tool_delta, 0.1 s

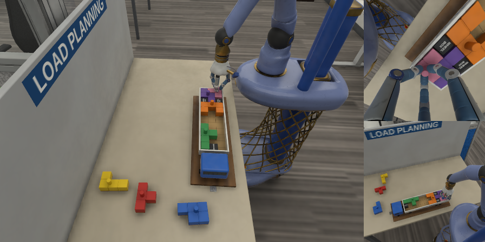R 180 703 898, 2 100 -4, -99 1 -15, 10, tips 0 -12 147, 12 7 147, -12 7 147. Base. Camera 803, 1 72 69, 100 -1 0

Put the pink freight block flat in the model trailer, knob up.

R500500500t500499500i501500500m499500500 B500500500
